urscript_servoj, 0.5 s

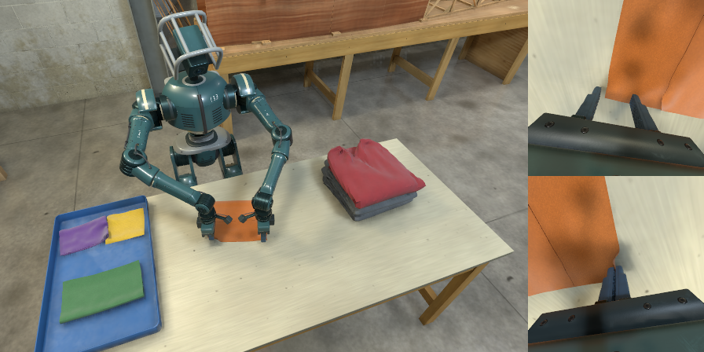R joints 88 17 -115 73 -84 65 -17, 522 -87 824, 0 0 -100, 96 -30 0, 2. L joints 81 14 -104 53 -86 73 -68, 581 122 826, -2 1 -100, -96 29 2, 52. Torso joints 402. Base. Camera 1325 -137 1938, -67 24 -70, 33 94 0
servoj([1.5391, 0.2880, -2.0148, 1.2784, -1.4678, 1.1315, -0.2963]) # right
rq_move(250) # right
servoj([1.4195, 0.2471, -1.8191, 0.9210, -1.5075, 1.2735, -1.1840]) # left
rq_move(134) # left
set_torso([0.402])
set_base([0.000, 0.000, 0.0000])

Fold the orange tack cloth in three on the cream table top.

rq_move(244) # right
servoj([1.4250, 0.2554, -1.8181, 0.9330, -1.5067, 1.2773, -1.1816]) # left
set_base([0.000, 0.000, 0.0001])
